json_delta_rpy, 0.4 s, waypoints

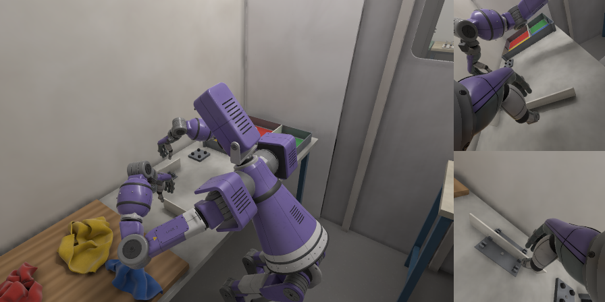R 637 -57 961, 0 0 -100, 100 8 0, 24, tips 15 27 124, 21 66 125, 4 66 125, -13 67 122. L 397 174 972, 0 0 -100, -20 98 0, 48, tips 15 -16 124, 21 -79 125, 4 -78 125, -12 -79 122. Base. Camera -370 769 1760, 51 -69 -52, -81 -58 -2

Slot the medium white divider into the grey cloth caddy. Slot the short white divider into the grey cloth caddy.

{"right": {"position": {"x": 12.4, "y": 19.8, "z": -5.5}, "rotation": {"roll": 0.0, "pitch": 0.0, "yaw": 1.2}, "thumb": {"thumb_x": 0.2, "thumb_y": 0.0, "thumb_z": 0.0}, "index": {"index_x": 0.0, "index_y": 0.1, "index_z": 0.0}, "middle": {"middle_x": 0.0, "middle_y": -0.3, "middle_z": 0.0}, "ring": {"ring_x": 0.0, "ring_y": -0.1, "ring_z": 0.0}}, "left": {"position": {"x": -0.1, "y": -29.8, "z": -10.5}, "rotation": {"roll": 0.0, "pitch": 0.1, "yaw": -15.1}, "grip": 0.37, "thumb": {"thumb_x": 0.0, "thumb_y": -4.6, "thumb_z": 0.0}, "index": {"index_x": 0.0, "index_y": 8.5, "index_z": -0.1}, "middle": {"middle_x": 0.0, "middle_y": 6.7, "middle_z": 0.0}, "ring": {"ring_x": 0.0, "ring_y": 8.3, "ring_z": 0.0}}, "base": {"forward": -0.1, "left": -0.2, "turn_left": 0.0}}
